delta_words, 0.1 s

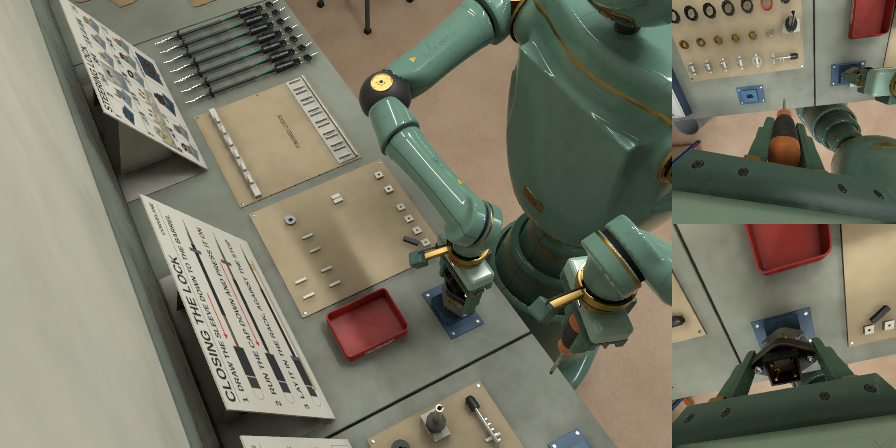R 172 1037 564, -1 100 -1, -42 0 91, 74. L 295 838 380, 0 100 0, -12 0 99, 29. Base. Camera 1919, -4 82 57, 100 5 0

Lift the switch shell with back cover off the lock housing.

R left 16 up 23 away 4 tipaway 0 close 10 L right 0 tipaway 0 close 29 B500500500
